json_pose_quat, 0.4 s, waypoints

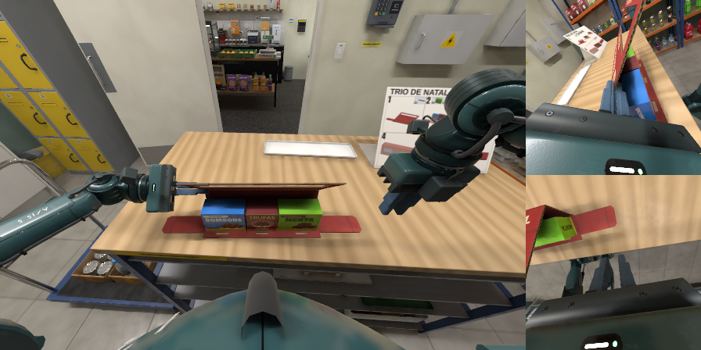R 332 -259 166, 5 0 -100, 1 -100 0, 18. L 424 149 125, 14 -98 -16, -77 -1 -64, 2. Base. Head 0 41. Camera 113 0 445, 75 0 -66, 0 -100 0
{"right": {"position": [0.332, -0.259, 0.166], "rotation": [0.001, -1.000, -0.004, -0.027], "gripper": 0.018}, "left": {"position": [0.424, 0.149, 0.125], "rotation": [0.228, 0.367, -0.666, 0.608], "gripper": 0.002}, "base": [0.000, 0.000, 0.000], "head": [-0.001, 0.721]}

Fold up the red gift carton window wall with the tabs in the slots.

{"right": {"gripper": 0.000}, "left": {"position": [0.412, 0.148, 0.121], "rotation": [0.161, 0.307, -0.688, 0.638], "gripper": 0.000}}
